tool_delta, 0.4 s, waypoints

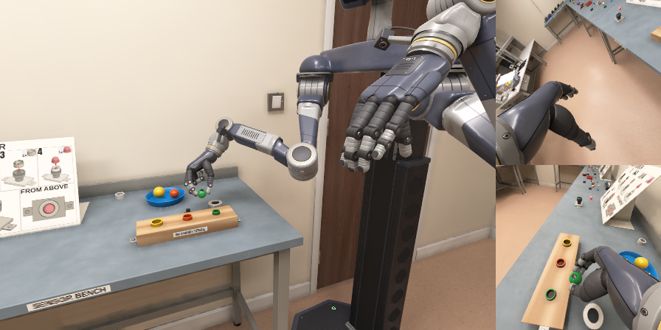R -157 340 844, 14 87 -47, -98 5 -19, 24, tips 15 27 124, 24 65 125, 7 66 125, -10 43 56, -22 42 51. L 189 105 394, 0 100 0, 90 0 43, 96, tips 15 12 123, 21 -106 124, 4 -106 125, -13 -107 122, -28 -104 102. Base. Camera 439, -1 29 96, 100 2 0

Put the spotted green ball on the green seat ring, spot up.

R533465517506529501485t500507499i500497500m500496499r500500500l500500500 L500500500 B500500500
